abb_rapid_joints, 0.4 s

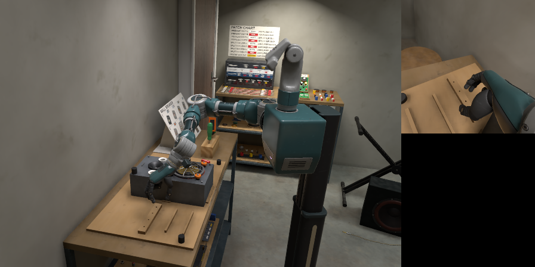R joints 85 37 -103 115 42 -63 83, 518 -1 119, -1 9 -100, 98 20 1, 40, tips 15 19 124, 24 74 126, 7 75 126, -10 40 66, -22 40 59. Torso joints 762. Base. Camera 469 1100 836, -9 -92 -37, -100 8 2
MoveAbsJ [85.2,37.2,-102.7,115.2,42.1,-62.8,83.2], vmax, fine, tool0;
g_MoveTo 39.9;
Set_thumb [14.9,19.5,124.4];
Set_index [23.9,74.0,125.8];
Set_middle [6.5,74.7,125.6];
Set_ring [-9.8,40.3,65.9];
Set_little [-21.7,39.5,59.0];
Set_torso [761.9];
Set_base [0.0,0.0,0.0];

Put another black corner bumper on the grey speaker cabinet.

MoveAbsJ [79.6,27.4,-103.6,115.3,36.0,-63.3,88.8], vmax, fine, tool0;
g_MoveTo 40.0;
Set_thumb [15.0,19.2,124.4];
Set_index [23.8,74.3,126.0];
Set_middle [6.5,74.8,125.5];
Set_ring [-9.9,40.9,65.2];
Set_little [-21.5,39.5,59.0];
Set_torso [761.1];
Set_base [0.0,0.1,0.0];
